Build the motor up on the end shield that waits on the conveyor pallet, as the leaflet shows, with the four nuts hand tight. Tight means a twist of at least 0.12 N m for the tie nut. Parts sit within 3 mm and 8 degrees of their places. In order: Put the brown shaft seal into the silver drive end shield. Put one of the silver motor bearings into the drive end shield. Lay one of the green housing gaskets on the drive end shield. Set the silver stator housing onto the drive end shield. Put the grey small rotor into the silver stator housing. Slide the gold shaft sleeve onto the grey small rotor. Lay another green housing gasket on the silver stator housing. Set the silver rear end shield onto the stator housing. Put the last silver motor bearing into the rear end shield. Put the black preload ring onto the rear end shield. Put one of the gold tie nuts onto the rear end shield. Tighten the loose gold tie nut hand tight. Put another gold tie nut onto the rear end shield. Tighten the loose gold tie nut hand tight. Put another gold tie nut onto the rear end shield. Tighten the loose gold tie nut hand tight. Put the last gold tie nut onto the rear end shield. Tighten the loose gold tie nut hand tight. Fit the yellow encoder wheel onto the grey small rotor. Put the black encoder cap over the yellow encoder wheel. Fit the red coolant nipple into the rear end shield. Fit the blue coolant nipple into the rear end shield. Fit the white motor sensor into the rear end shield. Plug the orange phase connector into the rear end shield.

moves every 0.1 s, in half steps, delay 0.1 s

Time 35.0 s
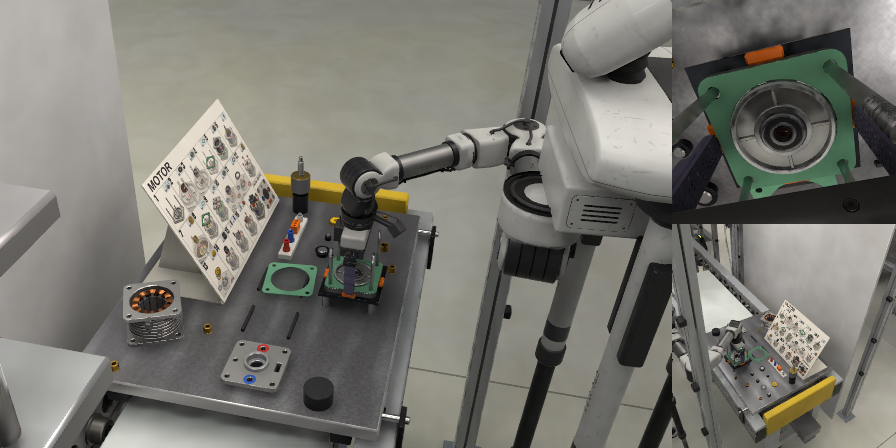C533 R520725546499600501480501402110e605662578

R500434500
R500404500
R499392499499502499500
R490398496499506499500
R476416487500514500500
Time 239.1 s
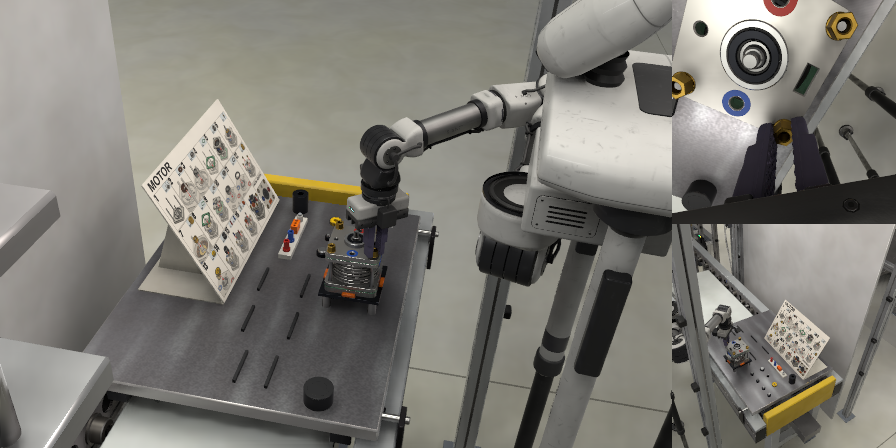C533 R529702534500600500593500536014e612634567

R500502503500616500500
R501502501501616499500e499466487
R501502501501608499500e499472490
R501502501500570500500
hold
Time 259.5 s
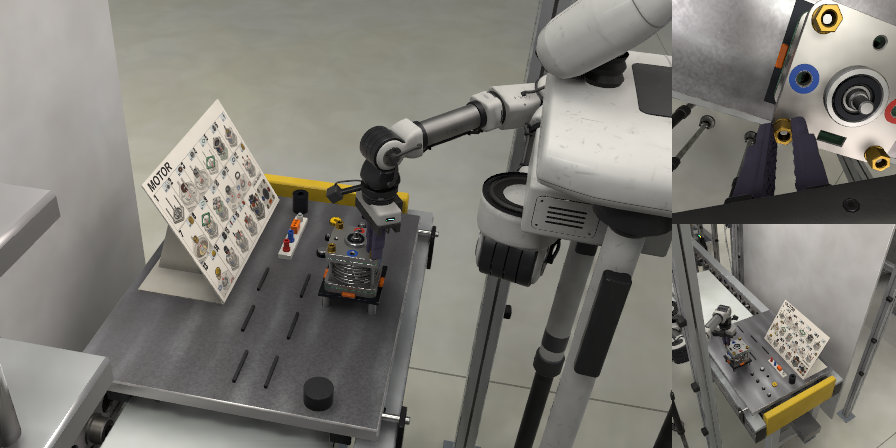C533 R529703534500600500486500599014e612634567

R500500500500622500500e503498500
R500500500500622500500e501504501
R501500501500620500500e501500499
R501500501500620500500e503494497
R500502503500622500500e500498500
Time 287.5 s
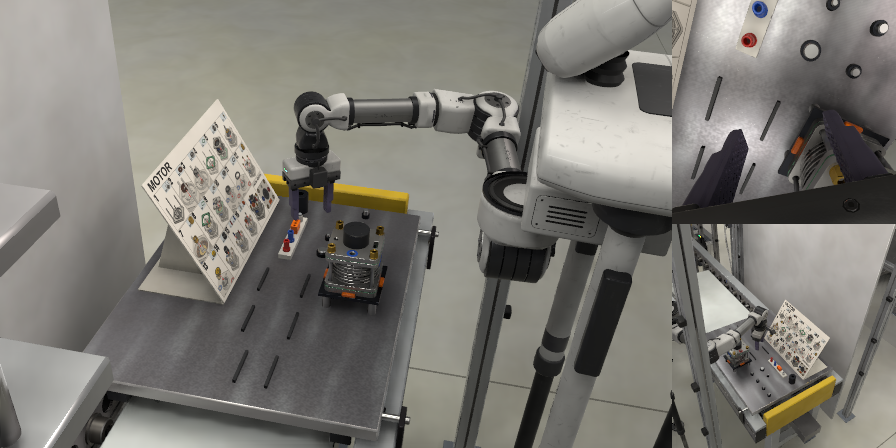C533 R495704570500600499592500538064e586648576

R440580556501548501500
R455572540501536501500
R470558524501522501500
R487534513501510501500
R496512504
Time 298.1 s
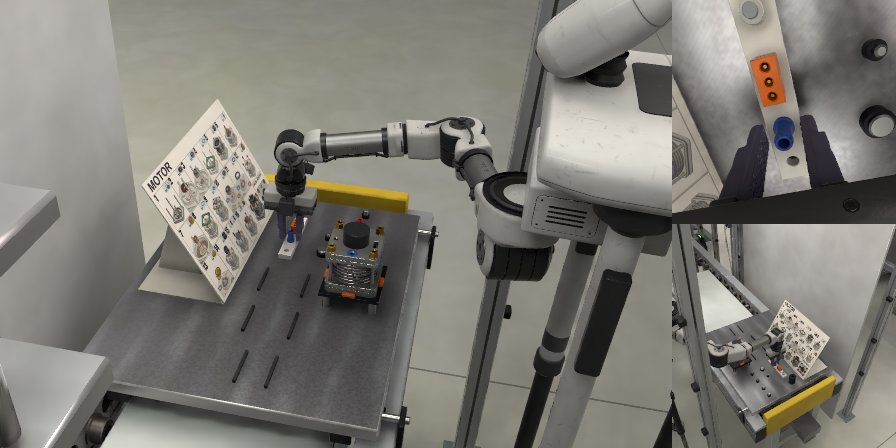C533 R485733590500600500598500480028e574662578

hold
hold
hold
hold
R500466497
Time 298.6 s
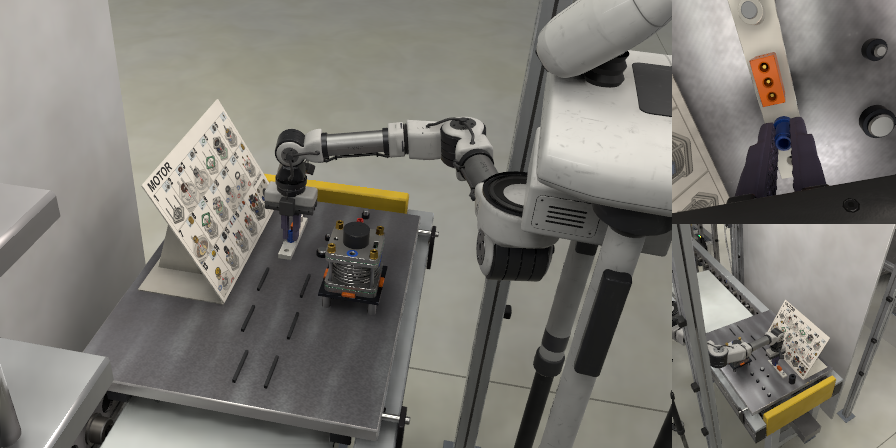C533 R485733590499600500598501480012e574662578

R501432493
R514408480
R528404463
R539408443e541452495
R545416429e545458494
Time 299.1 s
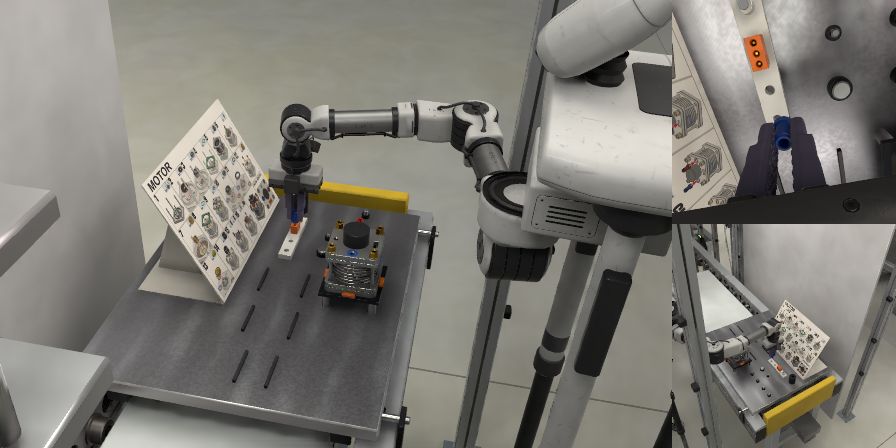C533 R489714584499600500598501480012e578653577

R549426422
R549434419
R550440415
R553442412500500497500
R556448409
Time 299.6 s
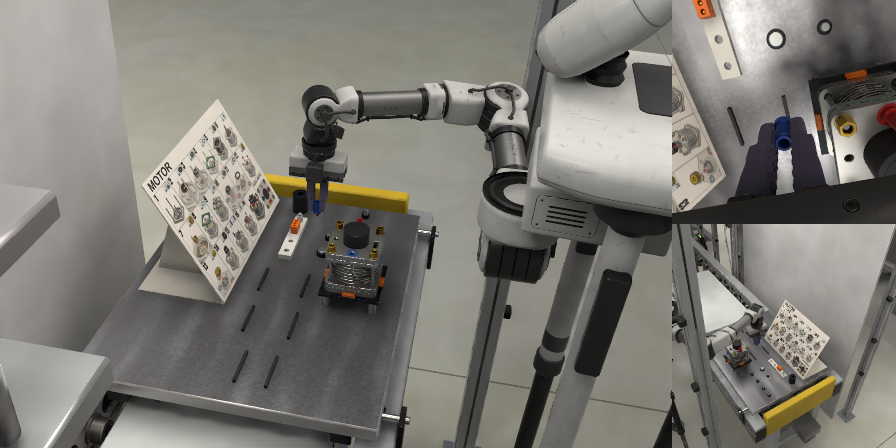C533 R501696564499600501598501480012e590642575

R557456408
R559470406
R556486409
R543512428e518502496
R527534453
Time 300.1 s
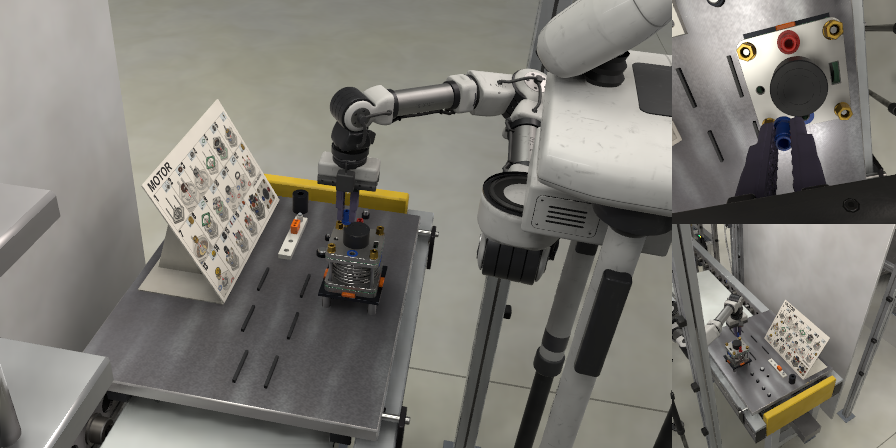C533 R517689539500600502598501480012e601634571

R513550476
R504550493
R501532499
hold
hold
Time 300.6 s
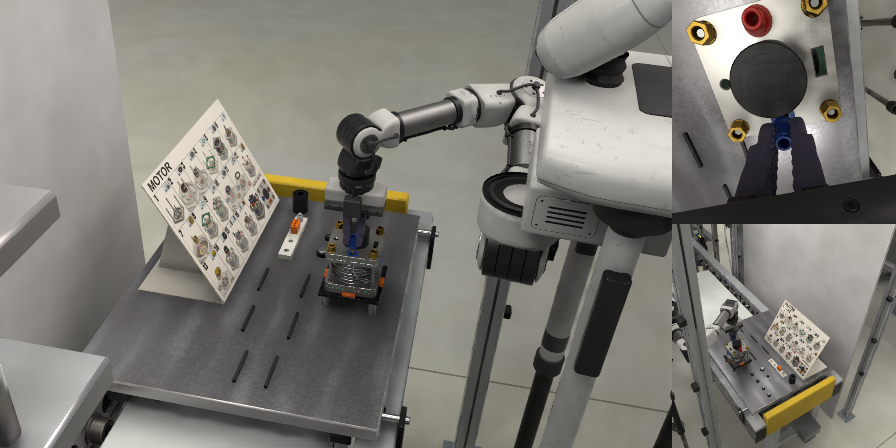C533 R518698536500600500598500480012e601638572

hold
R500514503
R499526504
R499528501
R500522500
hold
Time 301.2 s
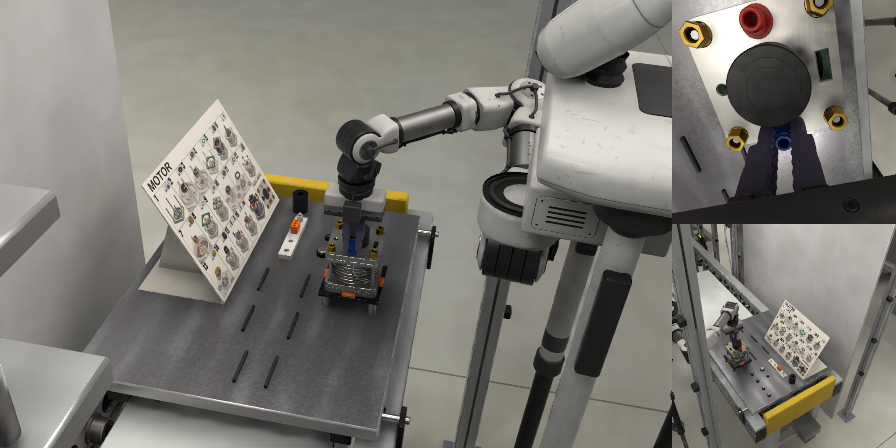C533 R518702536500600500598500480012e601639572

hold
R501506501
R500502503
hold
hold
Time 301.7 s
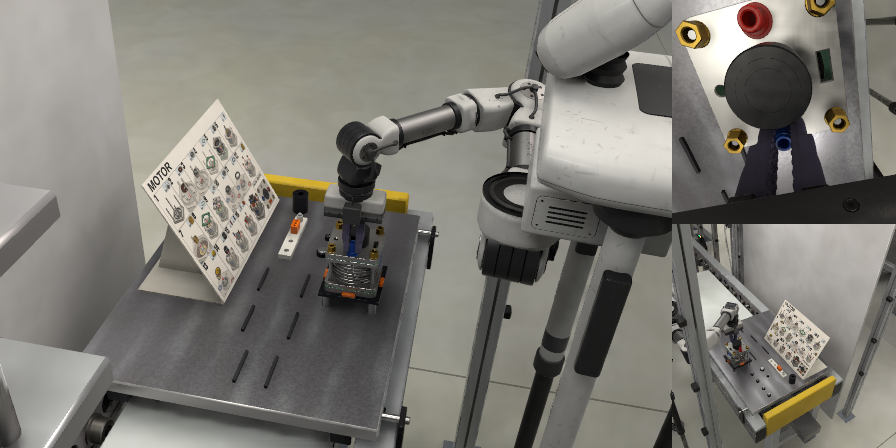C533 R518702536500600500598500480012e601640572

R499502501501500499514
R499502501501500499511
hold
hold
hold
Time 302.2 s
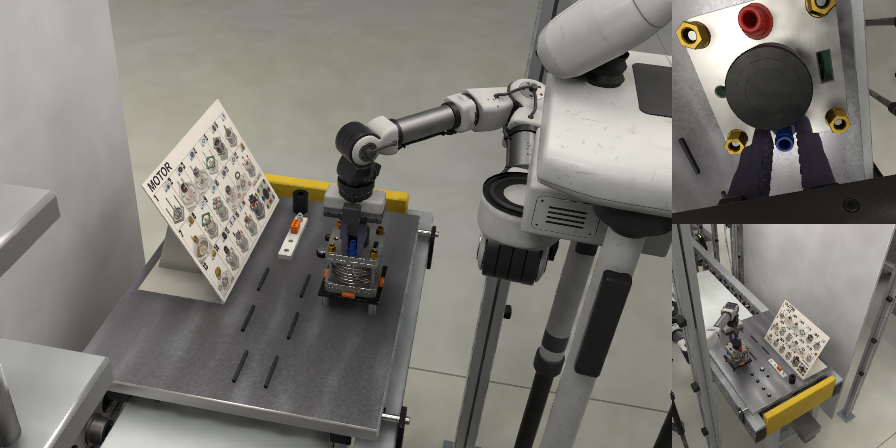C533 R518702536500600500598500480023e600639572

hold
hold
hold
R500474500500500500505
R497450503
R492444520500496500500
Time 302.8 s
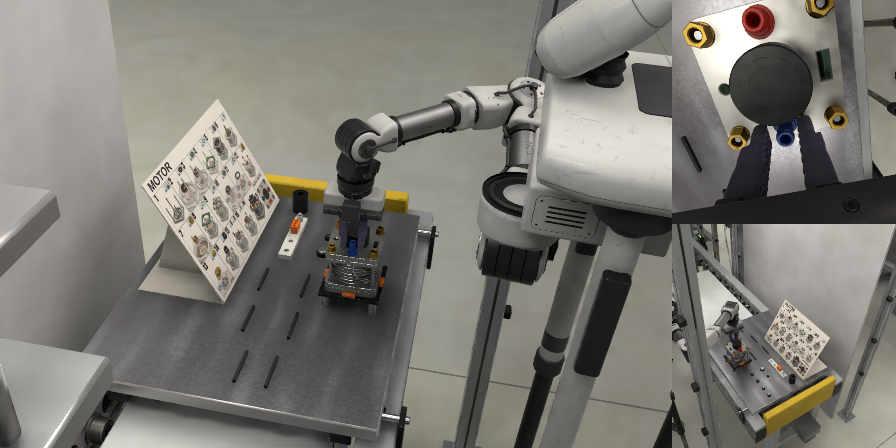C533 R518699536500600501598500480023e600639572

R483458543500490500500
R472480571500486500500
R464498591500482500500e489526511
R461512596500480500500
R462522595500480500500
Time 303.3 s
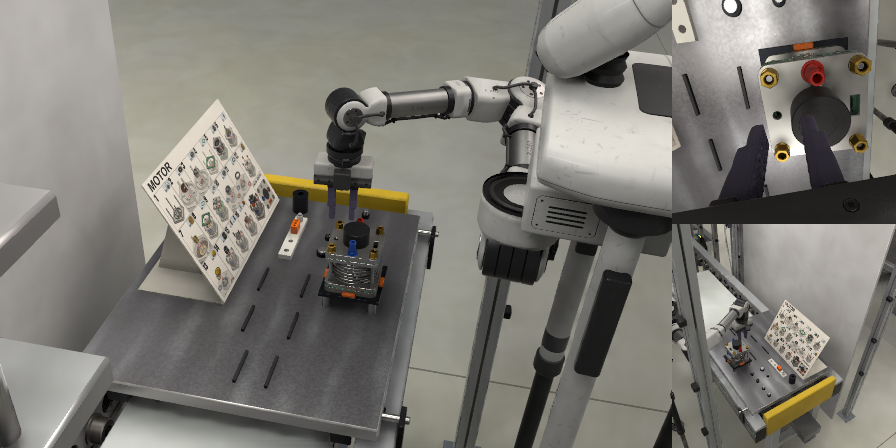C533 R512692552500600500600500491028e600638572

R464530594500482500500
R465534595501482501500
R464536594501480501500
R464538591501480501500
R465542589501482501500
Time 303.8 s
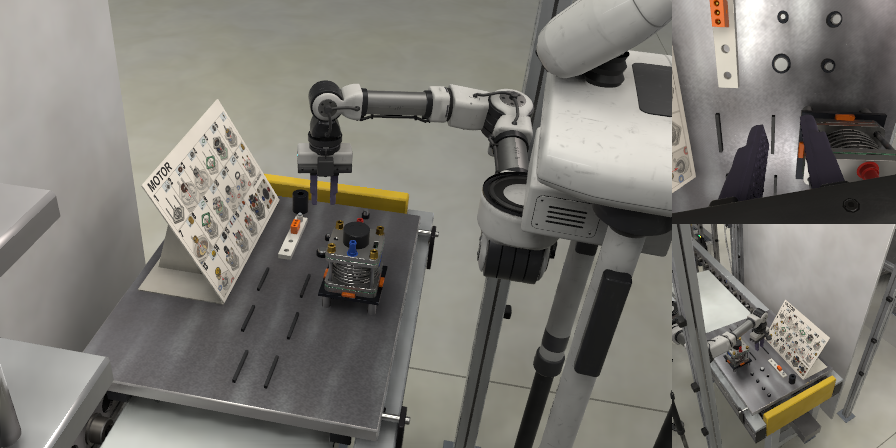C533 R502700577500600499600500508028e593646575

R467546591501482501500
R467550591501482501500
R468552589500482500500
R468556584503484500500
R469560577503484500500
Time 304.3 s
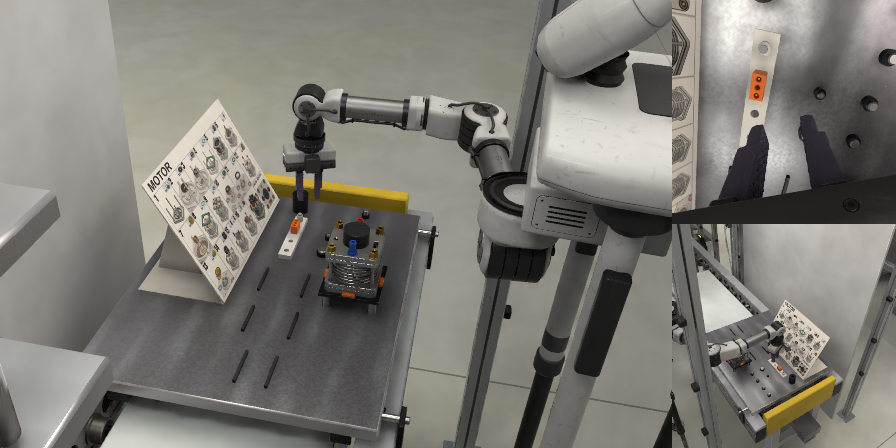C533 R493714602500600499597500525028e580656578

R478556557501488501500
R486546537501492501500
R492528517
hold
hold
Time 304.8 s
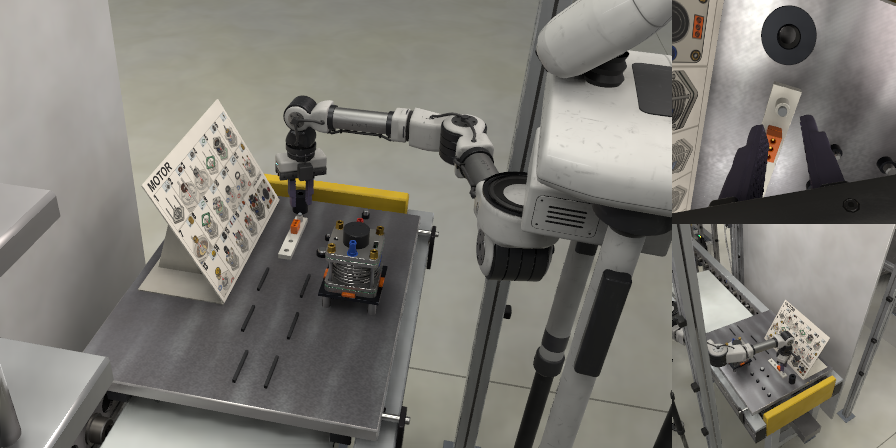C533 R490723611500600499595500532028e573661578

hold
R501528504
R500552506
R499560504
R497546500
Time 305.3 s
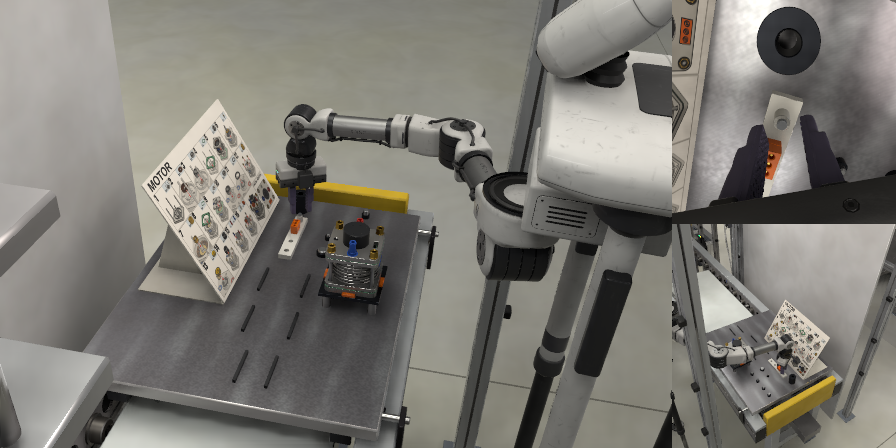C533 R490731612500600500595500532028e573665578

R499526499
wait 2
R500500500500500500472
hold
R499500501
hold
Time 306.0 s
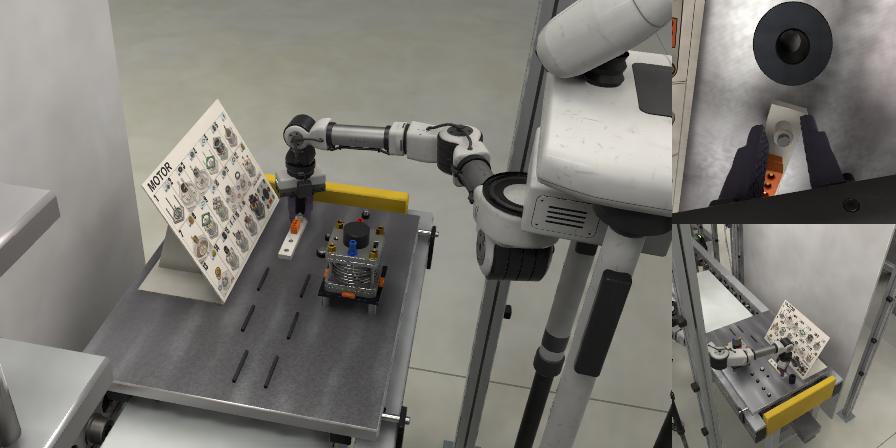C533 R489735612500600500595500532026e572667577

hold
hold
hold
hold
R501470496500498500500
R504438487500494500500
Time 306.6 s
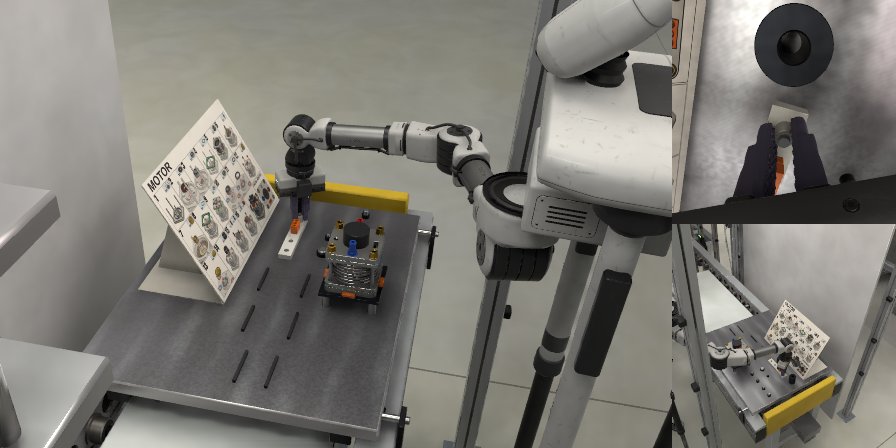C533 R489734611500600500595500532014e572667577

R511416463500482500500e530460501
R521414439500472500500e544462501
R526420425500464500500
R529428422499462499500
R528438418499462499500
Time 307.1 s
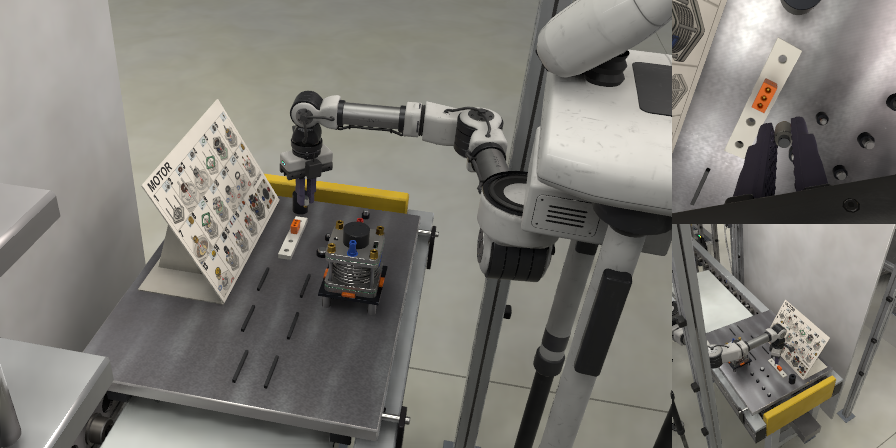C533 R494714599499600501586500552014e581657578

R525442418499462499500
R523446416499460499500
R525448418499460499500
R529452419497462500500
R531456421497462500500
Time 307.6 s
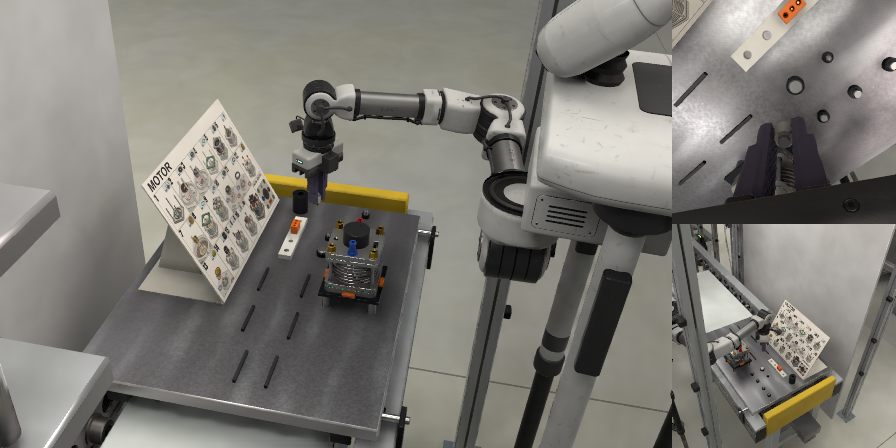C533 R500699577500600501563499578014e590649576

R531462421499460499500
R529466419499460499500
R528472418499462499500
R526482422499464499500
R519506438499470499500
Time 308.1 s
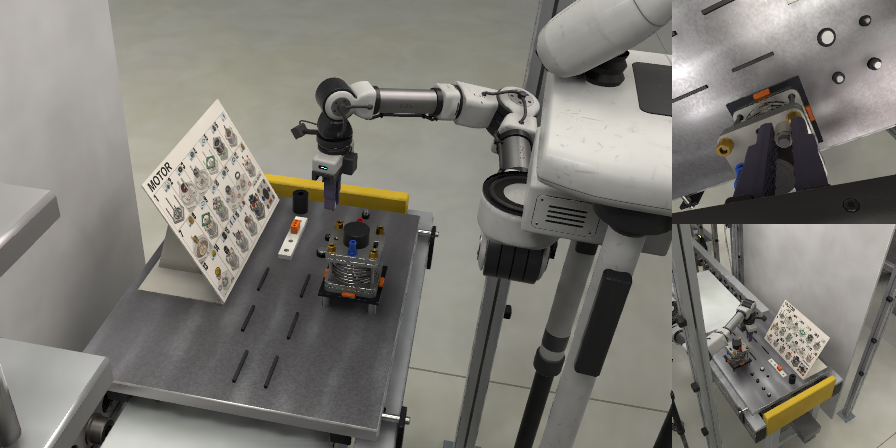C533 R509690555500600501530499595014e596644575

R512528456497478500500
R504546476e500532506
R500548492500496500500e500530506
R499532499
R500512500
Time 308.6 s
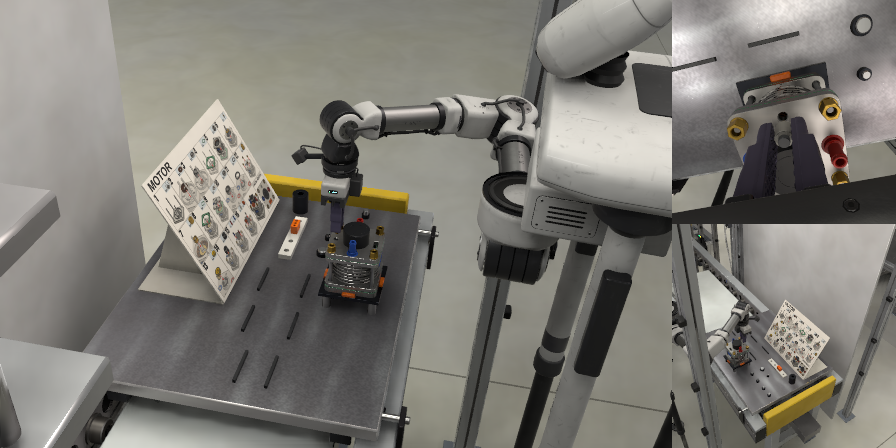C533 R510699549500600500520500598014e596650576

R500502500
hold
R500502500
R500512500
R497524500
R497526500
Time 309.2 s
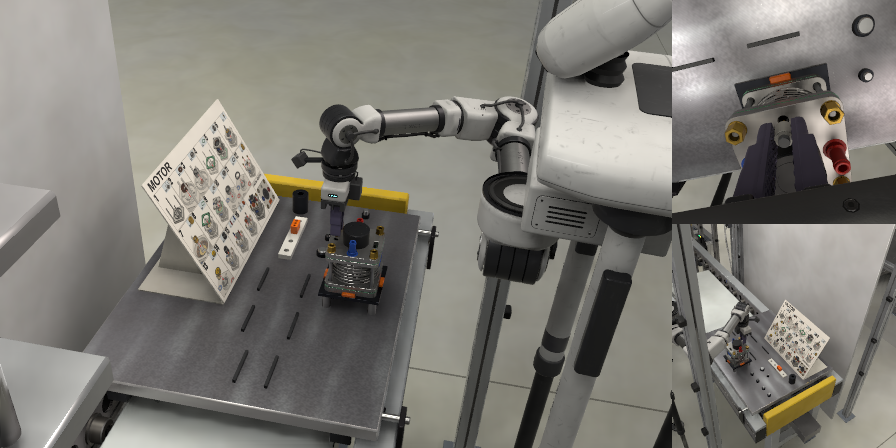C533 R510701549500600500520500598014e596651576

R500522500
hold
hold
R500506500
R500502500
hold
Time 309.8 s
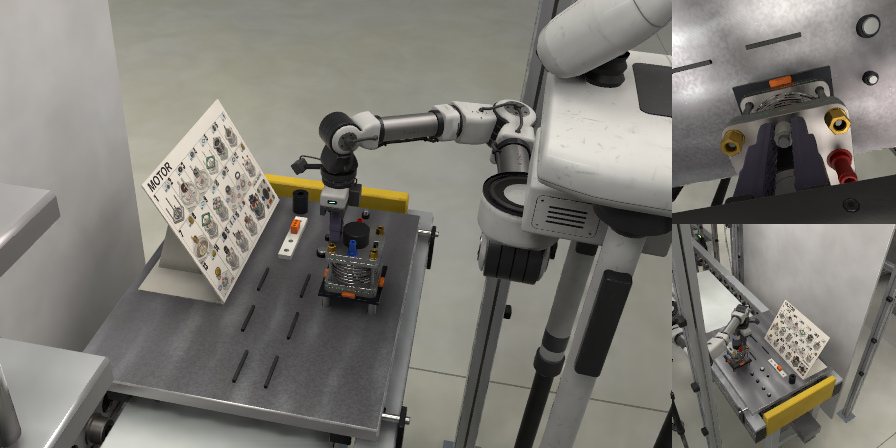C533 R510703549500600500520500598014e596652576

hold
R500502500500500500514
R500502500500500500510
hold
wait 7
R500470500500500500519
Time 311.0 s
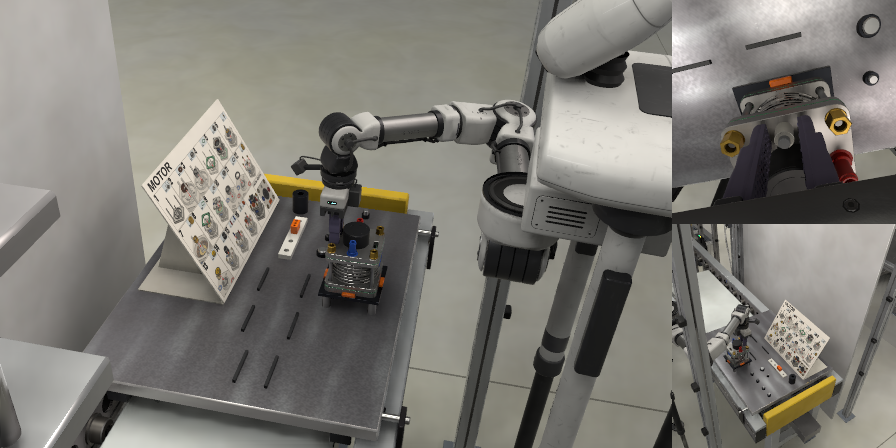C533 R510704549500600500520500598024e596652576

R497442503
R492438517
R485454535
R472480562
R464504585
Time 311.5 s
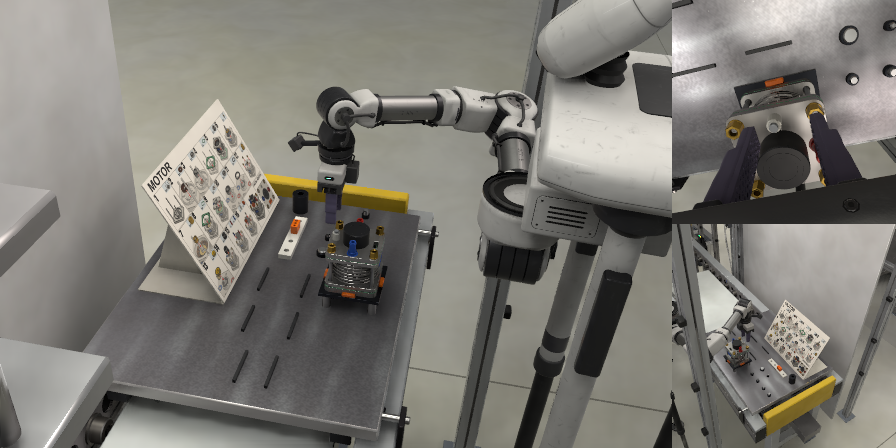C533 R508692554500600500520500598043e595647575

R462526595
R461538594
R460548592
R458554591
R460562589
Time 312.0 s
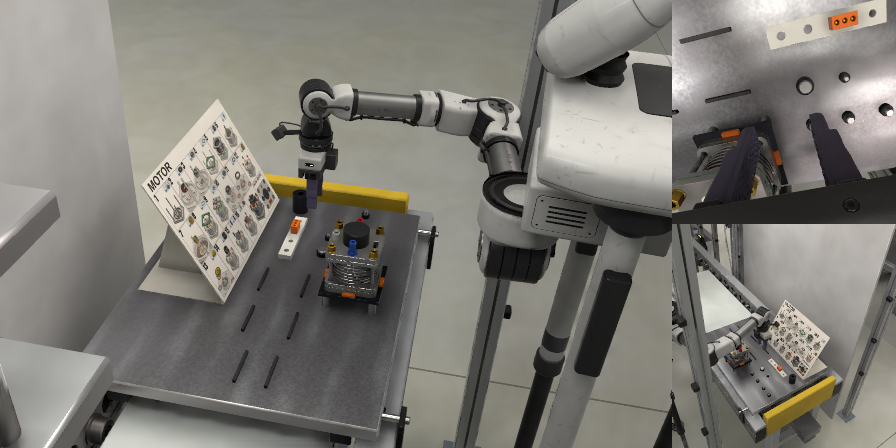C533 R496701580501600499520500598043e586652577

R461566585
R464570579
R465572572
R475568554
R486554534
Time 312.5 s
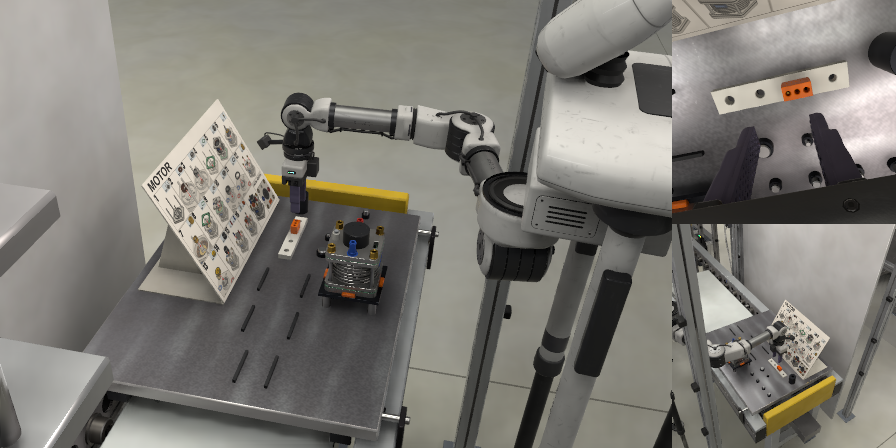C533 R488719599501600499520500598043e575661578

R496532516
hold
hold
hold
R499526501
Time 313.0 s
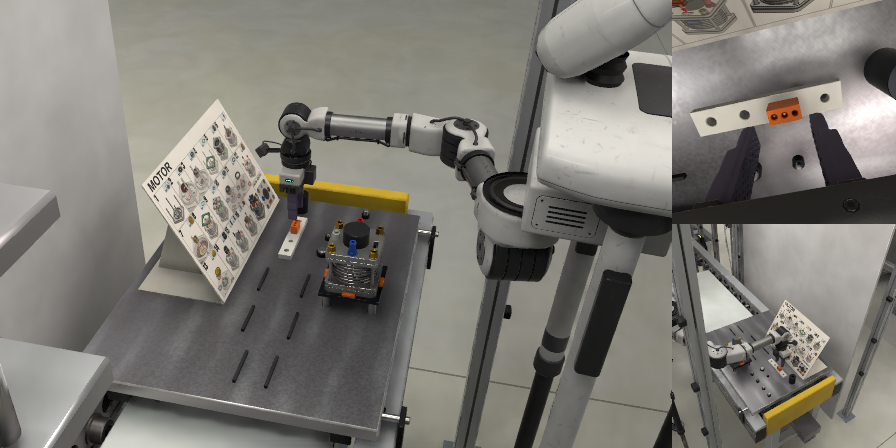C533 R487723601500600500520500598043e574663578

R500552503
R499558501
R500544500e501528499
R500524500
hold
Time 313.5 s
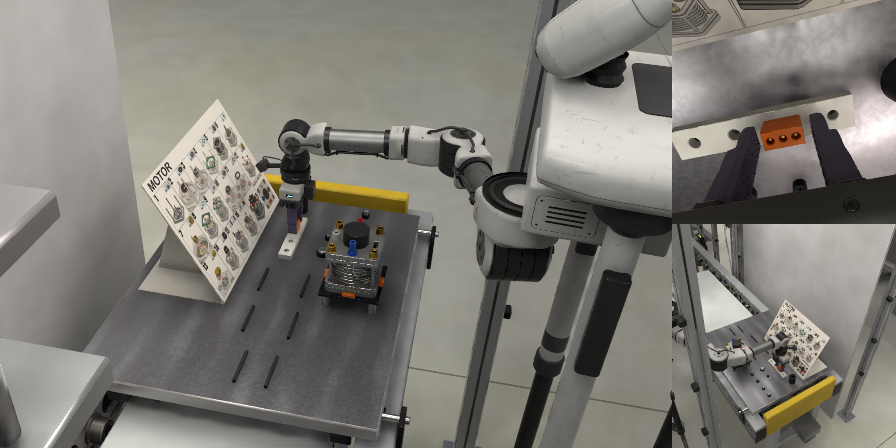C533 R487734601500600500520500598043e574669578

hold
hold
R500500497500502500460
R500500497500502500460
R501500499500500500460
hold
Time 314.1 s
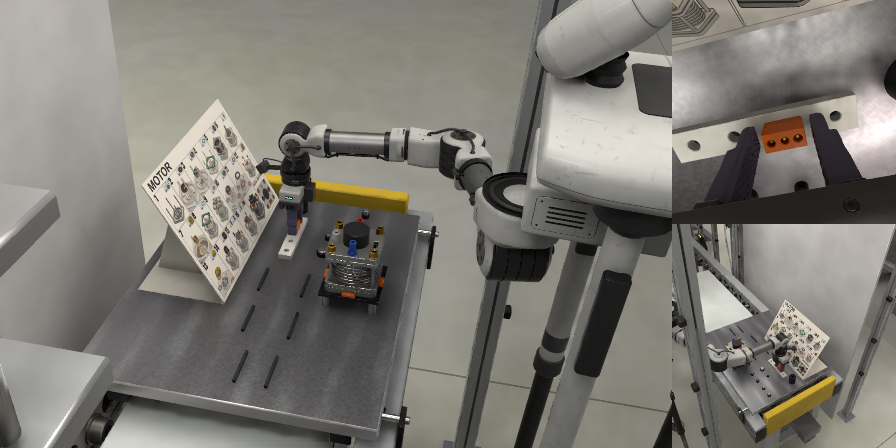C533 R487734601500600500521500598042e574669578

R500500500500500500465
hold
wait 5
R503468497
R508436491
R520412477
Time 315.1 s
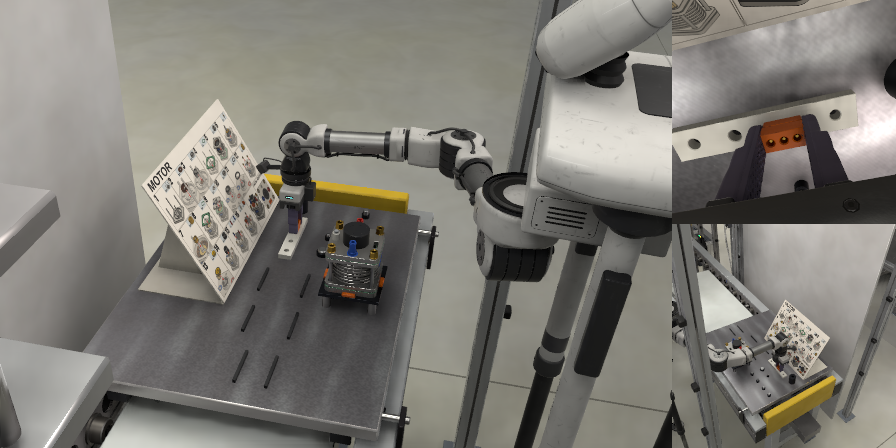C533 R487730601500600500520499598031e575666578

R529410462
R536410449
R541414439
R549422430
R553430426
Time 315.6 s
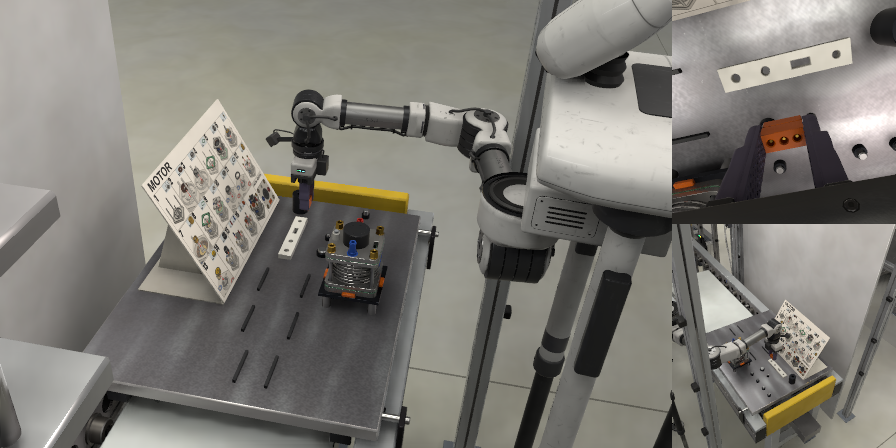C533 R496707589500600501521499598031e587654577

R559438423e557476491
R562442423
R563448422
R565452420499498499500e559458480
R563460416e558442473
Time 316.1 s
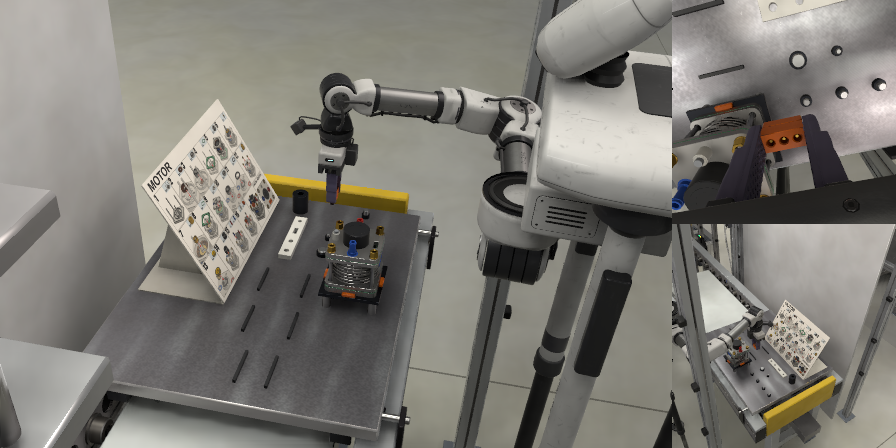C533 R512692569500600501520499598031e602646574

R560468413e552452473
R560480413
R559498418
R548524437
R531548460
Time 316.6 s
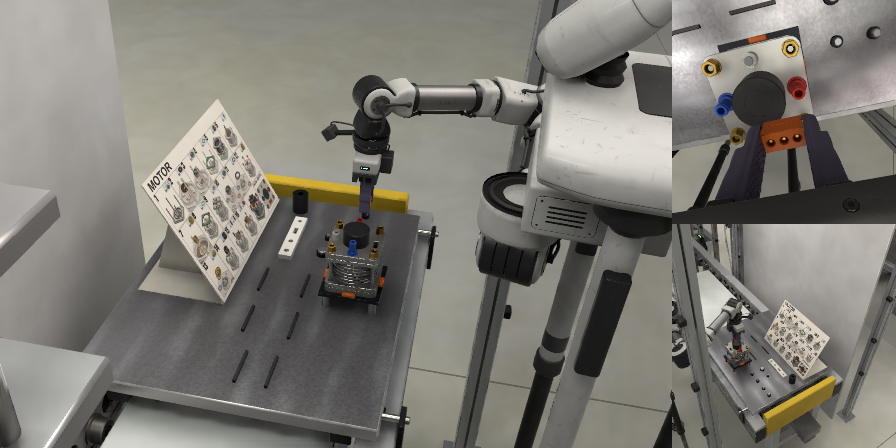C533 R526686549500600501520499598031e613640568

R515558482
R504552493
R500532497
hold
hold
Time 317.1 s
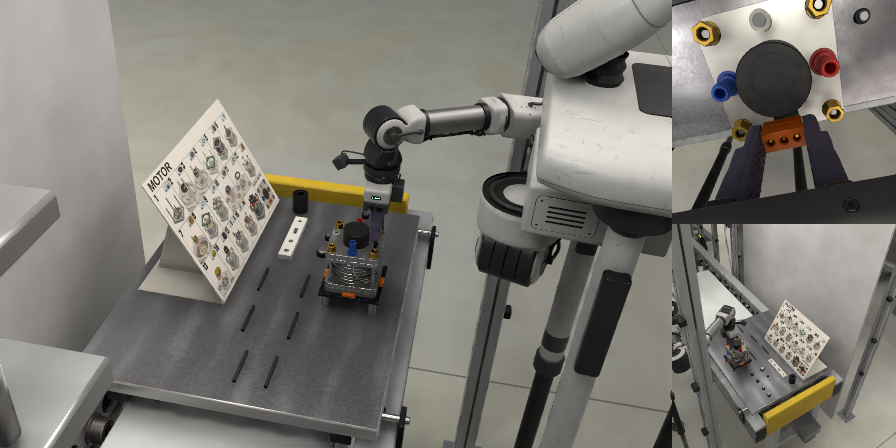C533 R530698544500600500520500598031e617645568

hold
R503514503
R501526504500502500500
R500526503
R501520501
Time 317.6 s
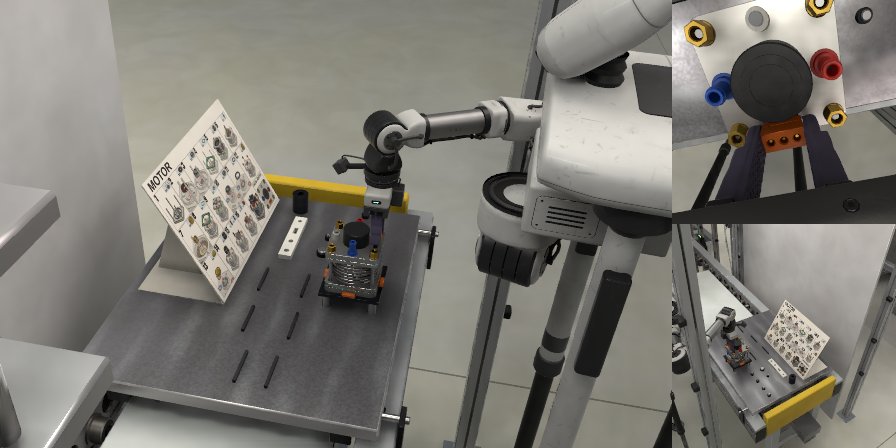C533 R530701544500600500520500598031e617646569

R500526500
R500526500
R500520500
hold
R500512500
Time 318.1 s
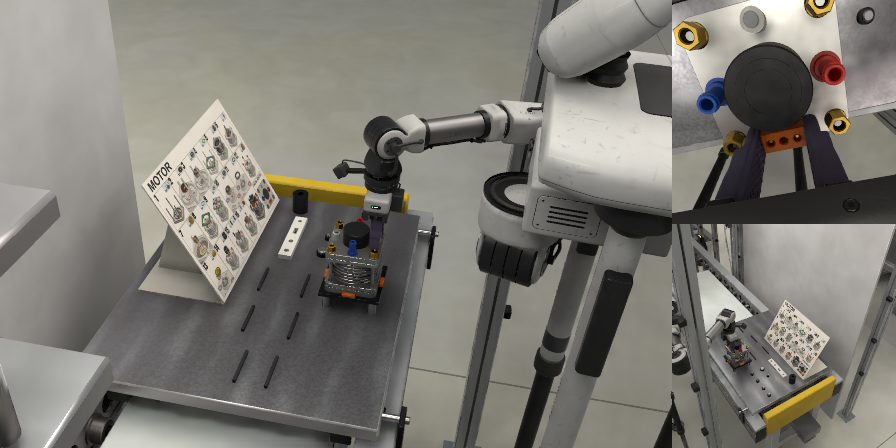C533 R530703544500600501521499598031e617647569

R500506500
R501504501
hold
hold
R500504500500500500514
R500504500500500500508
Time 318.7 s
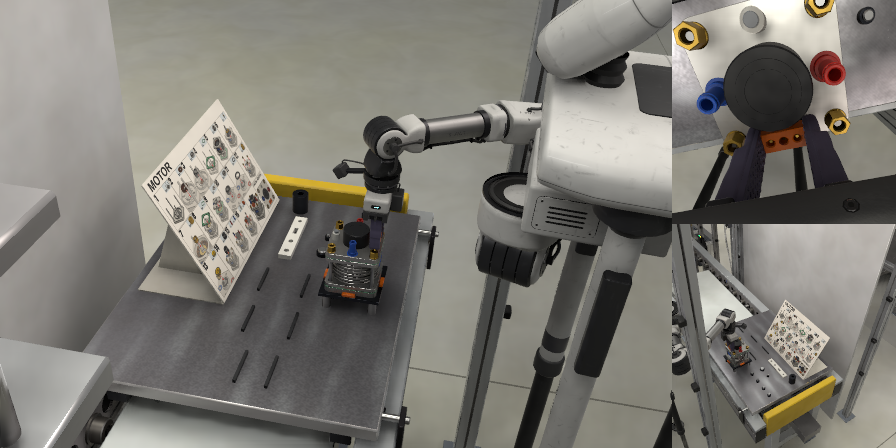C533 R530703544500600500521500598031e617647569

hold
hold
hold
hold
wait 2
R500472500
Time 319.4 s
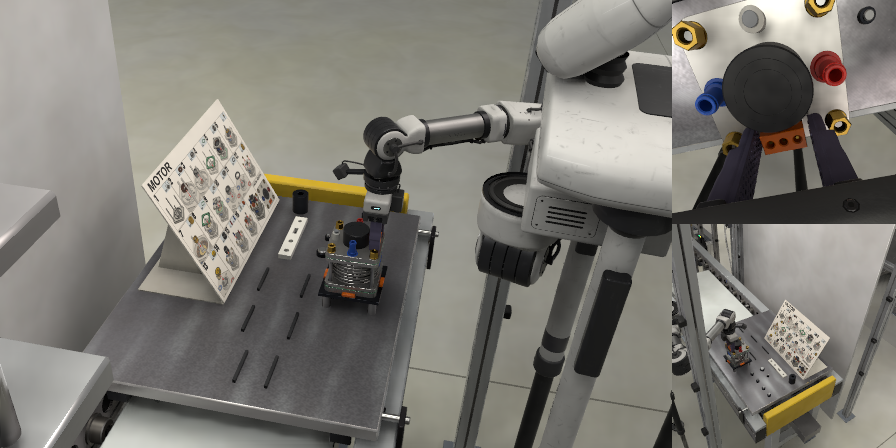C533 R530703544500600500521500598039e617647569

R497446503
R486432506
R470432507
R448436510
R436442513
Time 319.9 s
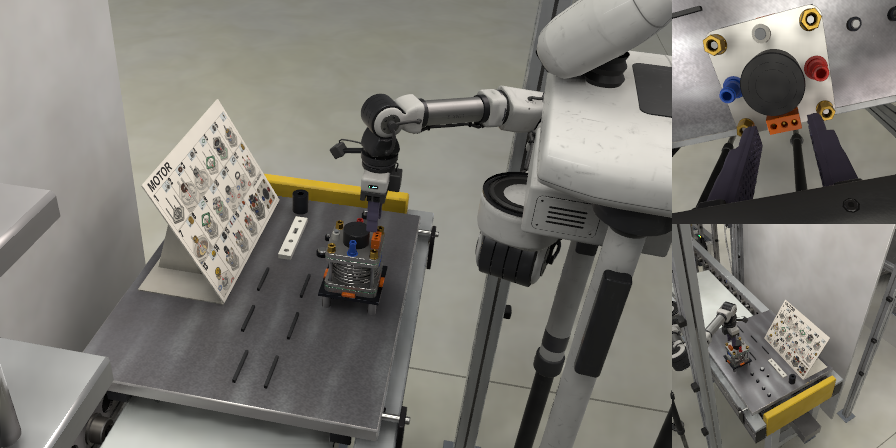C533 R526689546500600500521500598039e611639569

R441452512
R456464510
R476480504
R492494503
R499500501500500500500
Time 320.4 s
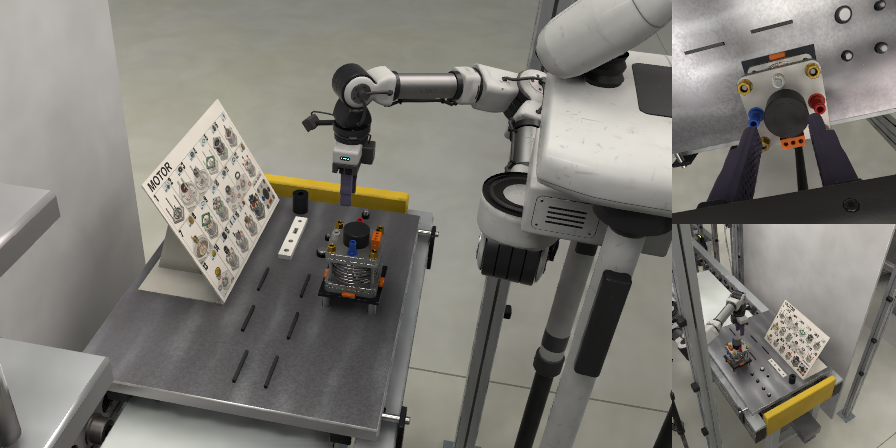C533 R515679548500600500520500598039e601634570

hold
R500500500500500500531
hold
hold
hold
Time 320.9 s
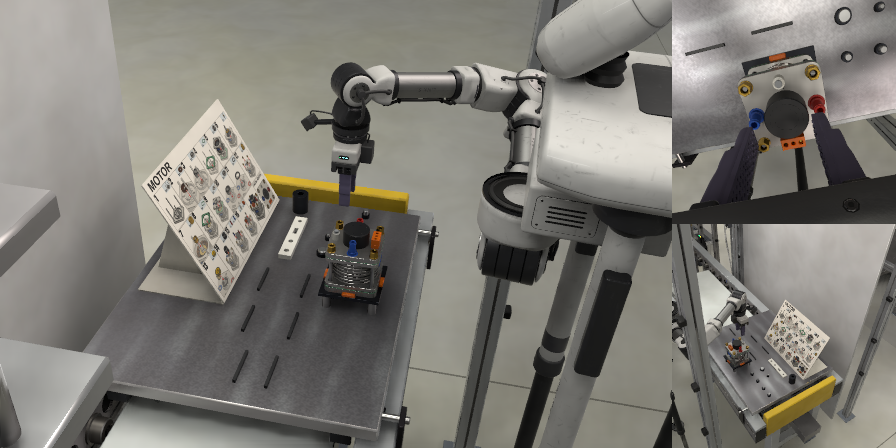C533 R515679548500600500521500598053e601634570

hold
hold
hold
hold
hold
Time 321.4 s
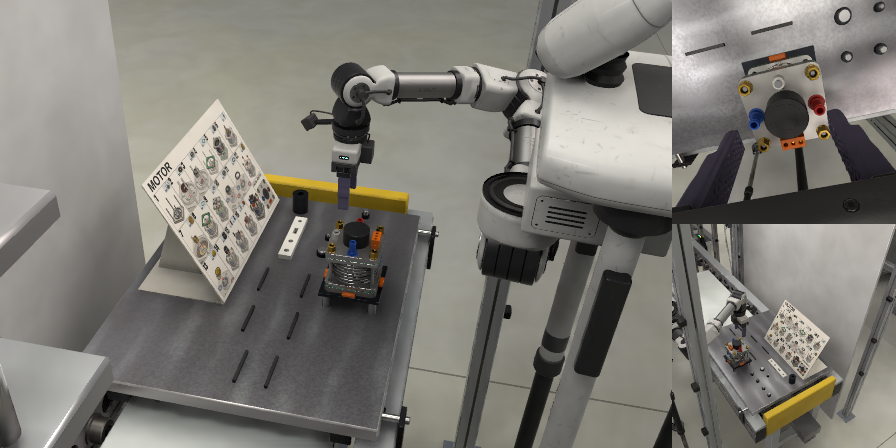C533 R515679548500600500521500598070e601634570

hold
hold
hold
hold
hold
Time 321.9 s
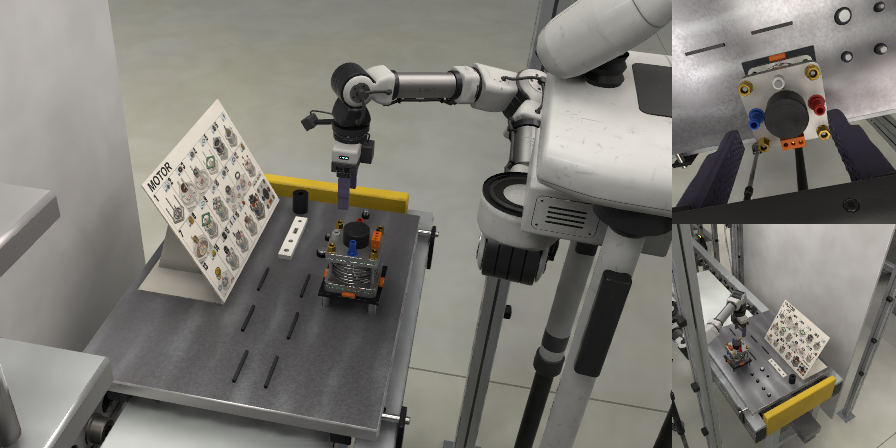C533 R515679548500600500521500598070e601634570

hold
hold
hold
hold
hold
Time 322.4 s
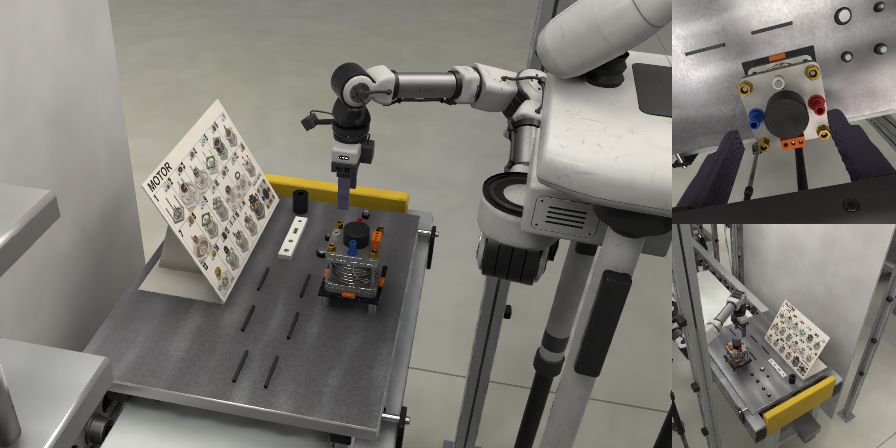C533 R515679548500600500521500598070e601634570

hold
hold
hold
hold
hold
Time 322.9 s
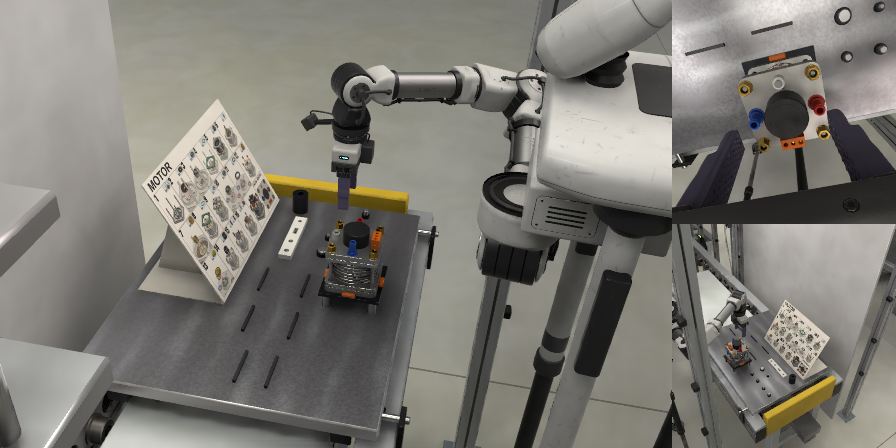C533 R515679548500600500521500598070e601634570

done
